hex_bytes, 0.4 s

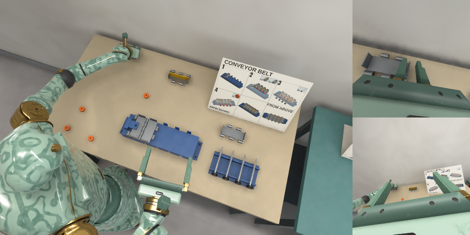R -22 685 157, 22 7 97, 97 2 -22, 110. L -233 1156 905, 26 66 71, 94 -1 -34, 24. Base. Camera 1219, 0 93 38, 100 0 0

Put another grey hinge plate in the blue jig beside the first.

8008008008008008000006E27EF91F81480F816C88800800800
